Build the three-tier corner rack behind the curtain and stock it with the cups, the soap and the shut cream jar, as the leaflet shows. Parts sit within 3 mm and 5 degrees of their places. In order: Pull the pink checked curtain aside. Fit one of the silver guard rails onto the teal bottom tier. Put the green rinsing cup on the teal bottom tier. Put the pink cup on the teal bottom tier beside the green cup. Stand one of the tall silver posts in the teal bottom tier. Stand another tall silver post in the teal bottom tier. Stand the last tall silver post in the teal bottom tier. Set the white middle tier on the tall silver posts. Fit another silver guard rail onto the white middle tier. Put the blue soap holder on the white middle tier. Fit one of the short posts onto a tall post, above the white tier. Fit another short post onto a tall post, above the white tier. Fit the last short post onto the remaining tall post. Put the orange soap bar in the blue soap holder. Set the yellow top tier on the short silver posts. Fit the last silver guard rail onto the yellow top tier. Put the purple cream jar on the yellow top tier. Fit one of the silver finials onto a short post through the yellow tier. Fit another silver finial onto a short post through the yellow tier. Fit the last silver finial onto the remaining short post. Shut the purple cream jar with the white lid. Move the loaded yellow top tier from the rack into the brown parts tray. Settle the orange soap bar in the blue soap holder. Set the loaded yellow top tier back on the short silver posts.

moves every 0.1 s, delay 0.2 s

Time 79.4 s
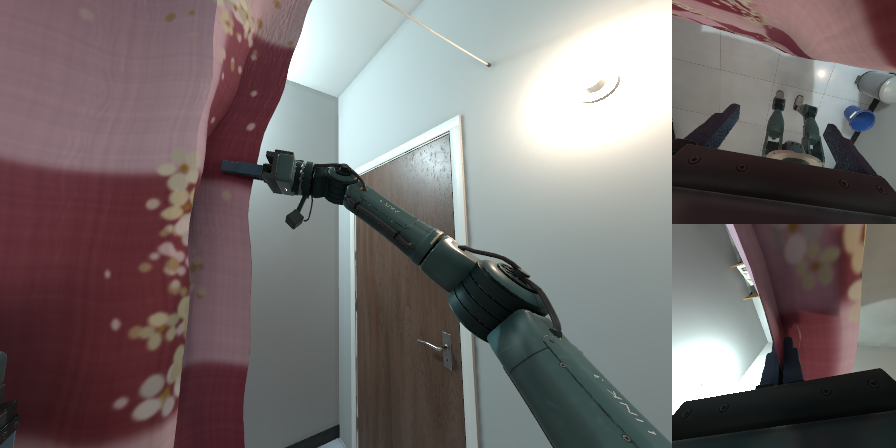C494 R450461349401487490510500401002e551516323 L423552285499600501588500548110e383522227 E471494

hold
hold
hold
hold
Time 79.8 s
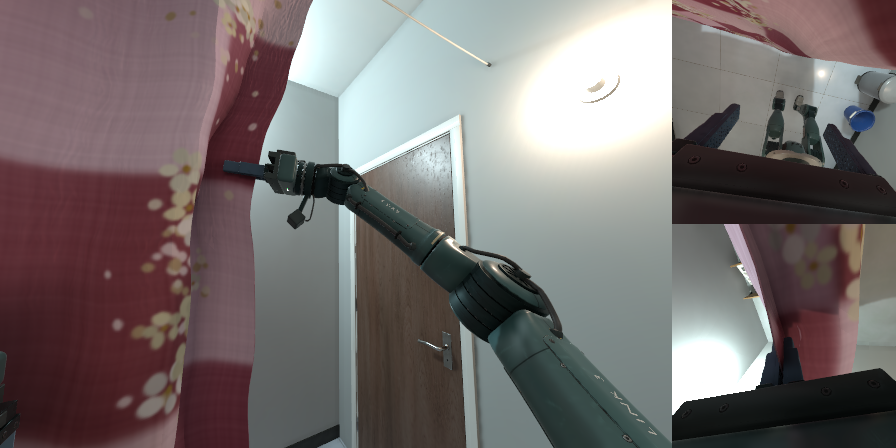C494 R450461349401487490511500401002e552516323 L423552285499600501588500548110e382522227 E471494

hold
E512488
E537463
E564436
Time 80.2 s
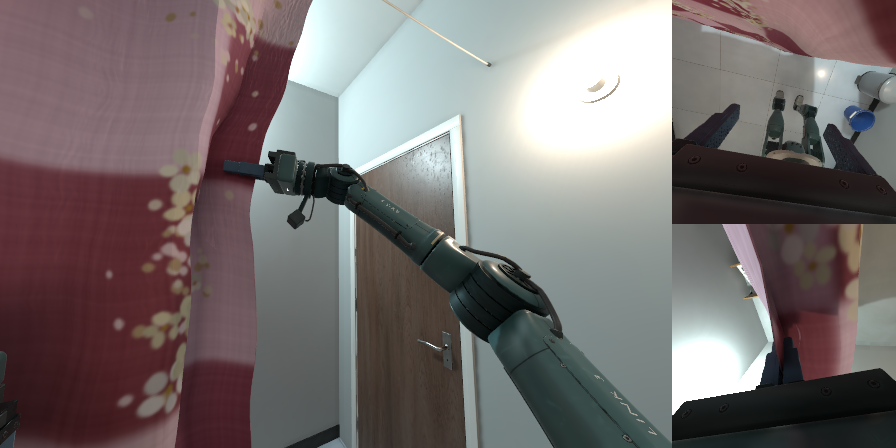C493 R450461349401487490510500401002e552516323 L423552285499600501588500548110e382522227 E471494

E577423
E566433
hold
hold
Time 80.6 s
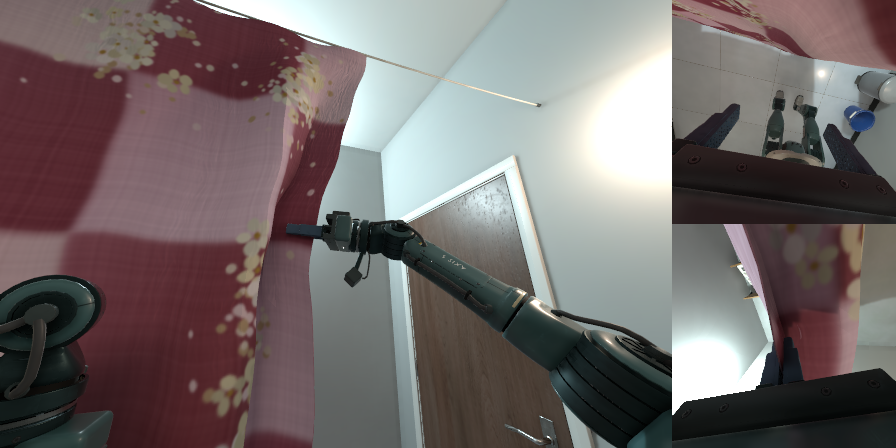C479 R481467360402487514486500401002e574522310 L440558304499600501597500525110e387528258 E486480

hold
hold
hold
hold
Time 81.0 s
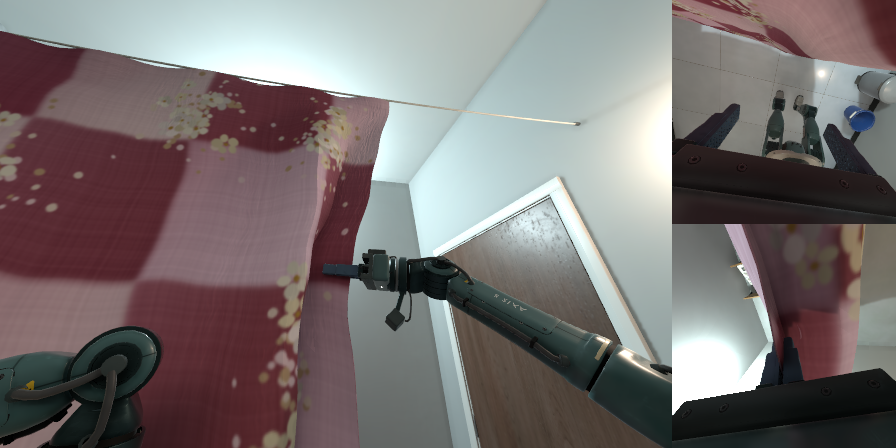C473 R495469363404487524476500403002e582524303 L448560311499600501599500516110e390530271 E491474

hold
hold
hold
hold
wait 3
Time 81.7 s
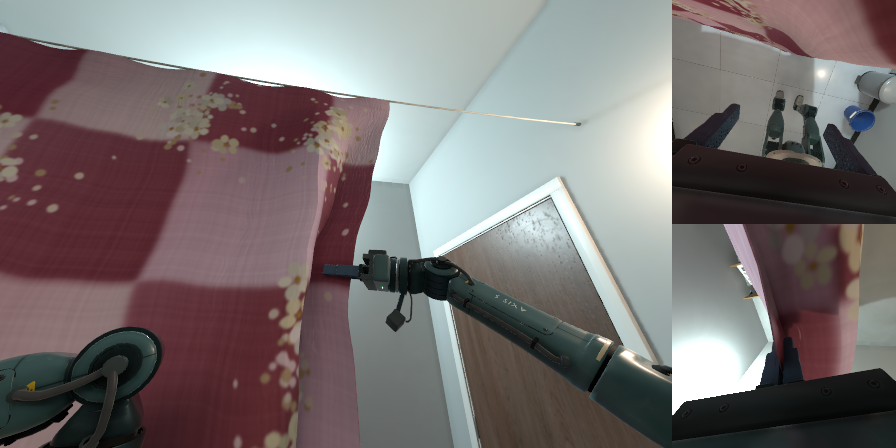C473 R495469363404487524476500403002e582524303 L448560311499600501599500516110e390530271 E491474

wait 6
R505505503
R515506505500499498500
R528507506
R537507506499499498500
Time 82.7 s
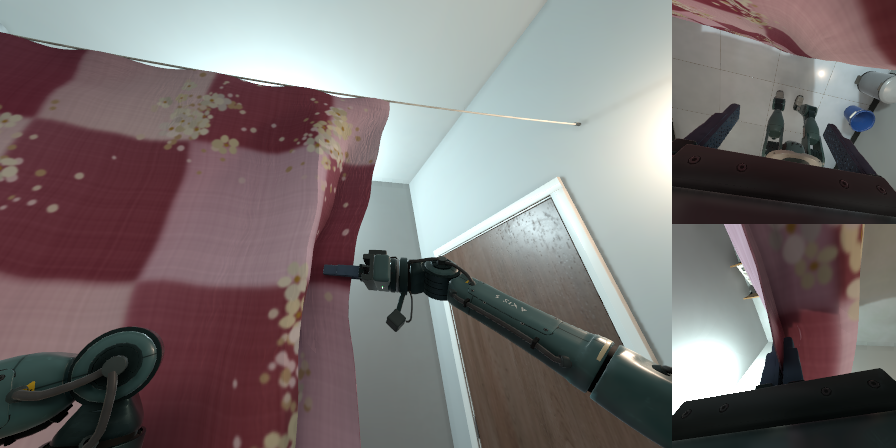C473 R496470363404488524476500403002e582525303 L448560311499600501599500516110e390530271 E491474

R544507507499500498500
R545507507500500498500
R537505506
R525504505499500499540
